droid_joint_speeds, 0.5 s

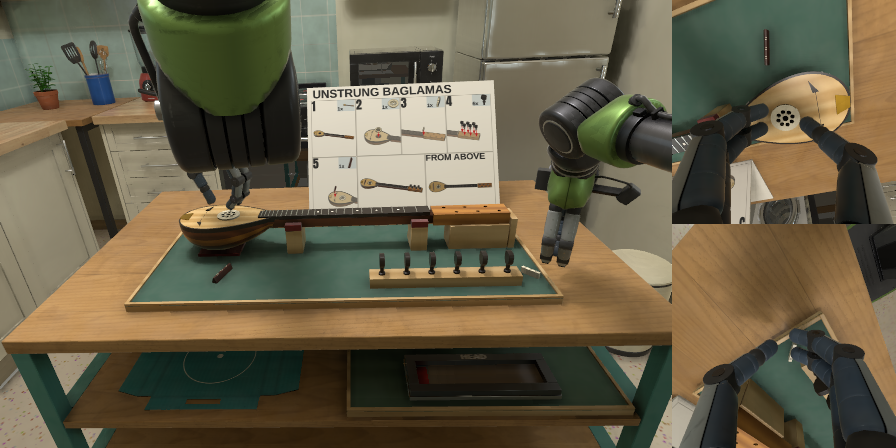R joints -17 -2 93 -31 -64 -128, 496 -146 939, 0 0 -100, -88 47 0, 13, tips 0 -16 146, 12 14 146, -12 14 146. L joints 14 20 77 -33 -74 -122, 598 410 1005, 0 0 -100, 35 94 0, 34, tips 0 26 145, 12 -25 146, -12 -25 147. Torso joints 829. Base. Camera -102 162 1289, 90 6 -44, 4 -100 -5

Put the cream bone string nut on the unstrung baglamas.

[0.02, 0.00, -0.10, 0.01, 0.13, -0.03, 0.90, 0.000, 0.000, 0.000, 0.000, 0.000, 0.000, 0.000, 0.000, 0.000, 0.00, 0.00, 0.00, 0.00, 0.00, 0.00, 0.73, 0.000, 0.000, 0.000, 0.000, 0.000, 0.000, 0.000, 0.000, 0.000, 0.000, 0.000, 0.000, 0.000]
